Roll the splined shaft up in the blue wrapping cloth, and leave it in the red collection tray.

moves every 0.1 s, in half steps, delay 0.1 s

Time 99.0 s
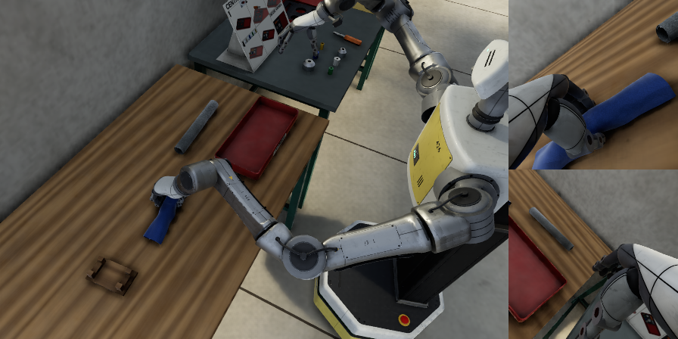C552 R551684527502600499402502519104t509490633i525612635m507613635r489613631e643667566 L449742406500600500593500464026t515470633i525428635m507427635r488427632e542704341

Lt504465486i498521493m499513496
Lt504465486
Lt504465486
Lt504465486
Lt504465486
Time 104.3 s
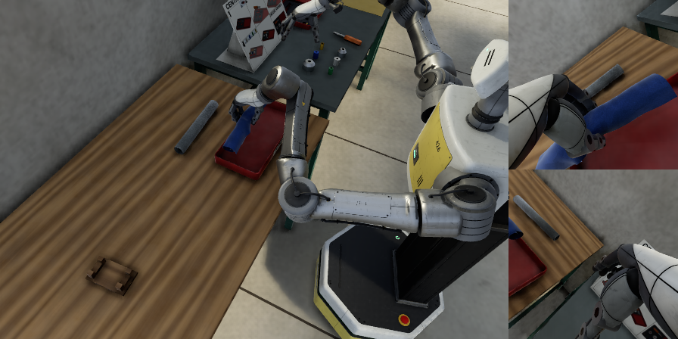C552 R555684549502600499402502519104t509490633i525612635m507613635r489613631e658663566 L510714476500600500589500454026t515472634i525430635m506429636r488429631e542695380

R504498501 L542532541t505460484e506492527
L523540522t505460484e508510515
R503496496 L509540507t505460484e507520505
L504524501t505460484e504512503
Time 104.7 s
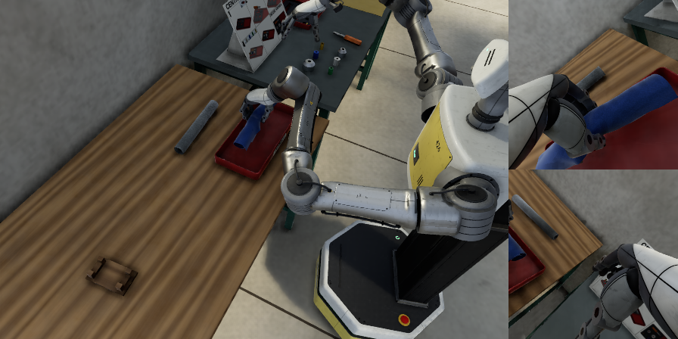C552 R555684550502600499402502519104t509490633i525612635m507613635r489613631e658663566 L516724482500600499589500454026t515472635i525430635m506429636r488429631e543696384

L504504499t505460484
Lt505460484
Lt505460484
Lt505460484
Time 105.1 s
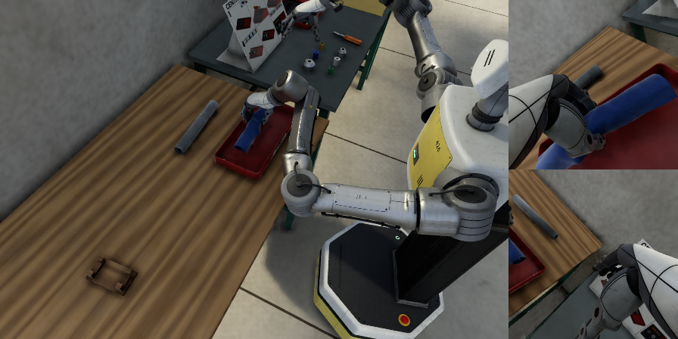C552 R555684550502600499402502519104t509490633i525612635m507613635r489613631e658663566 L516725482500600500589500454026t515472635i525430635m506429636r488429631e543697384

Lt505460484
R505496497 L501494496t505460484
R507496495 Lt505460484
L500494498t505460484
Lt505460484
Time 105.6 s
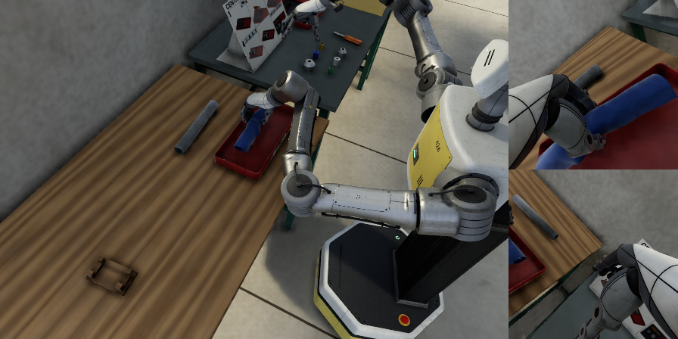C552 R556684549502600499402502519104t509490633i525612635m507613635r489613631e658663566 L516725482500600500589500454026t515472635i525430635m506429636r488429631e543697383

Lt505460484
Lt505460484
Lt505460484
Lt505460484
Lt505460484
L503494496t505460484
Lt505460484
Lt505460484
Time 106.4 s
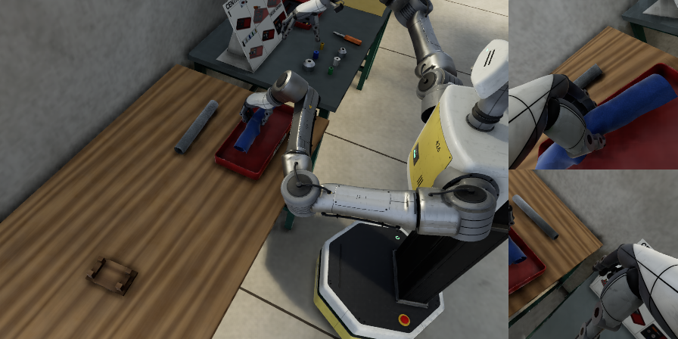C552 R556684549502600499402502519104t509490633i525612635m507613635r489613631e658663566 L516725482500600500589500454026t515472635i525430635m506429636r488429631e543697383

Lt505460484
Lt505460484
Lt505460484
Lt505460484
Lt505460484
Lt505460484
Lt505460484
Lt505460484
Lt505460484
Lt505460484
Lt505460484
Lt505460484
Lt505460484
Lt505460484
L500504498t505460484
L498526500t505460484
L498540498t505460484
L503540496t505460484
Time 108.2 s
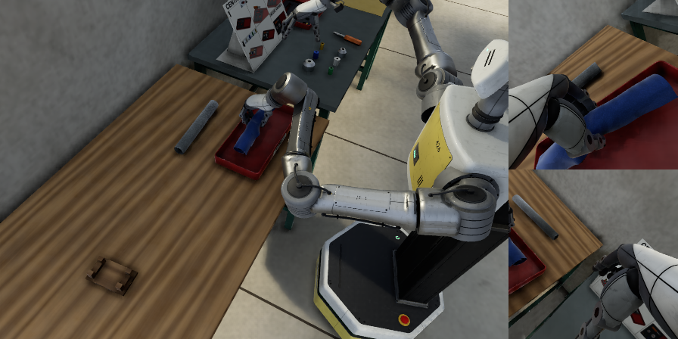C552 R556684549502600499402502519104t509490633i525612635m507613635r489613631e658663566 L515730482500600499589499453026t515472635i525430635m506429636r488429631e544701383

L511532494502502500500t505460484
L518524491t505460484
L520518489t505460484
L518514489t505460484
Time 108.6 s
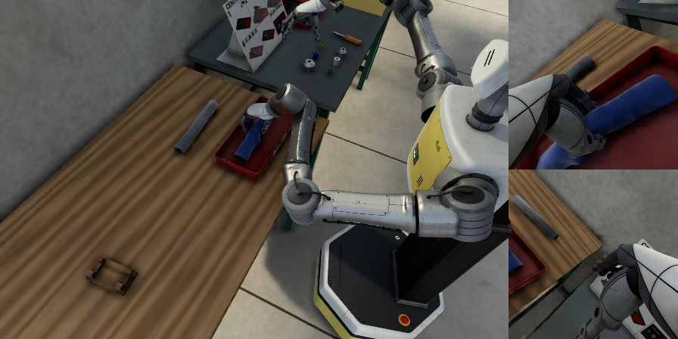C552 R556684549502600499402502519104t509490633i525612635m507613635r489613631e658663566 L518739481500600500588500453026t515472635i525430635m506429636r488429631e545706381

L513508492t505460484
L507500495t505460484
Lt505460484
Lt505460484
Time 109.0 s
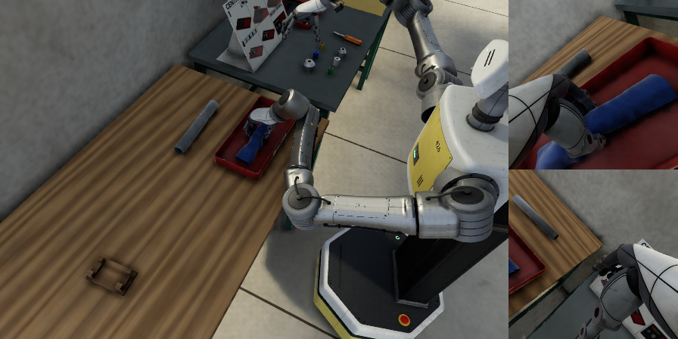C552 R556684549502600499402502519104t509490633i525612635m507613635r489613631e658663566 L519741480500600500588500453026t515472635i525430635m506429636r488429631e546708380

Lt505460484
L502498498t505461485i498521493r500504499
L505498497t502475492i499511496m500505497r500498500
Lt499498498i499493499m500492499r500489500
Lt498514500i499483500m500485500r500487500
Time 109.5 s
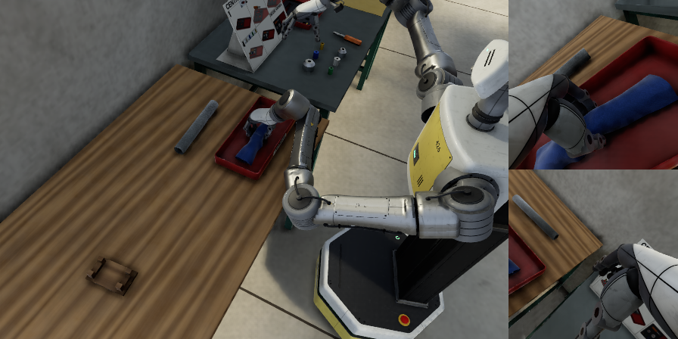C552 R556684549502600499402502519104t509490633i525612635m507613635r489613631e658663566 L520741480500600500588500453027t515472634i525429635m506428636r488427631e546708380

Lt497517500i500482500m500483500r500486500
Lt497517500i500486500r500491500
Lt499507500i500496500m500495500
Lt500501500m500500499
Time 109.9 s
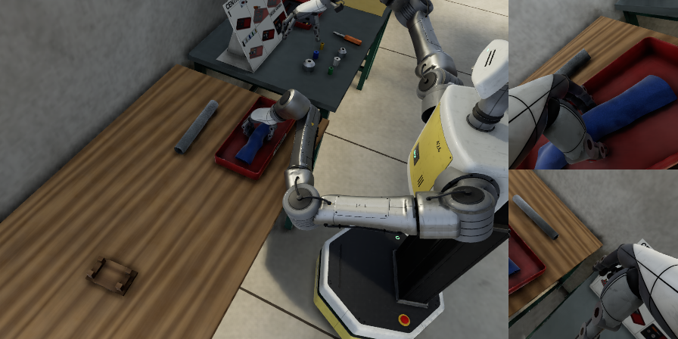C552 R556684549502600499402502519104t509490633i525612635m507613635r489613631e658663566 L520740480500600500588500453061t512487634i525410635m506410635r488412631e546708380

L502494498m500501500
L500478498
L498458500e493474507
L498442498e489462508
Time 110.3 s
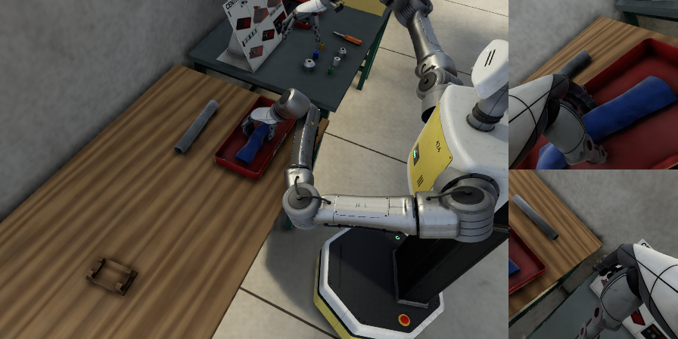C552 R556684549502600499402502519104t509490633i525612635m507613635r489613631e658663566 L519738480500600500588500453060t512487634i525411635m506411635r488411631e545705380

L503432496e489458508
L509428493
L520426491
L535428485
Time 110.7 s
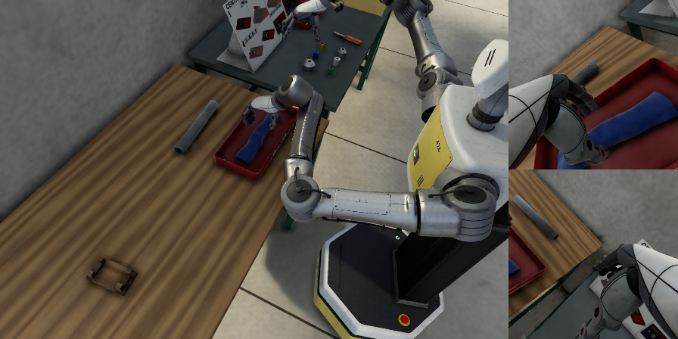C552 R556684549502600499402502519104t509490633i525612635m507613635r489613631e658663566 L521723479500600500588500453060t512487634i525411635m506411635r488411631e542697381

L545430481
L546440477
L536454479
L518474487
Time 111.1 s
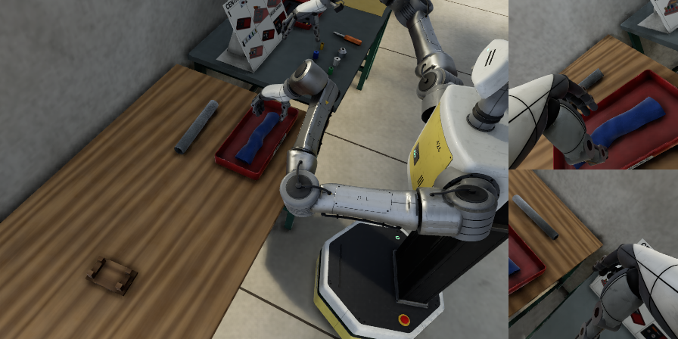C552 R556684549502600499402502519104t509490633i525612635m507613635r489613631e658663566 L529709475500600501588501453060t512487634i525411635m506411635r488411631e541692381

hold
hold
hold
hold
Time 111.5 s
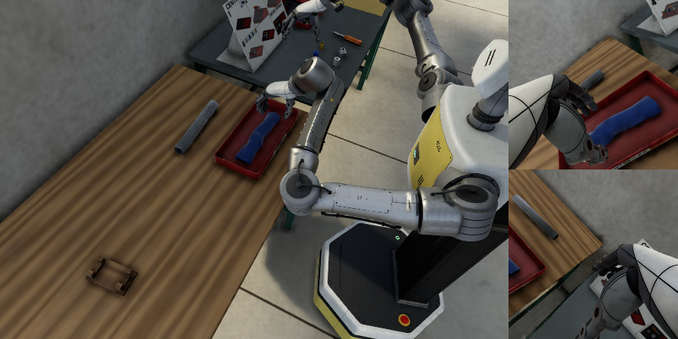C552 R556684549502600499402502519104t509490633i525612635m507613635r489613631e658663566 L530708475500600500588500453060t512487634i525411635m506411635r488411631e541692381

hold
hold
hold
hold
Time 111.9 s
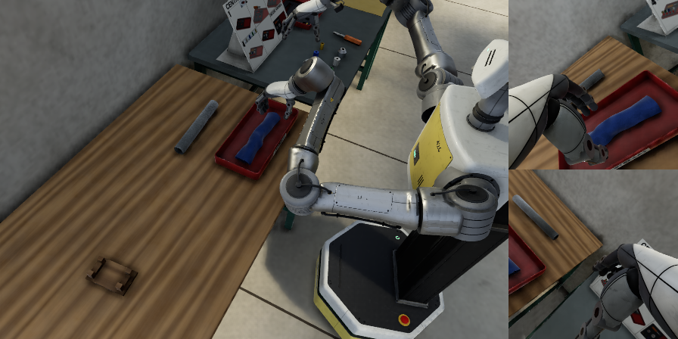C552 R556684549502600499402502519104t509490633i525612635m507613635r489613631e658663566 L530708475500600500588500453060t512487634i525411635m506411635r488411631e541692381

hold
hold
hold
hold
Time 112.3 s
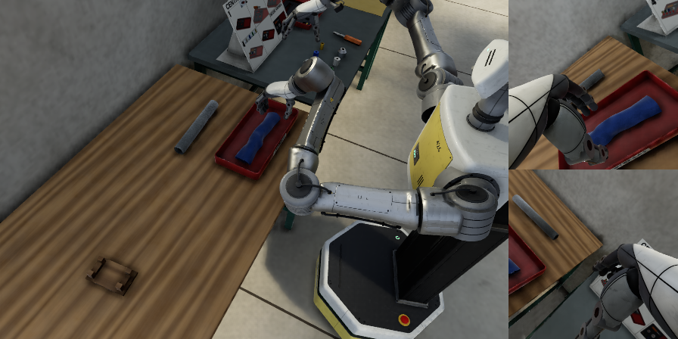C552 R556684549502600499402502519104t509490633i525612635m507613635r489613631e658663566 L530708475500600500588500453060t512487634i525411635m506411635r488411631e541692381

done
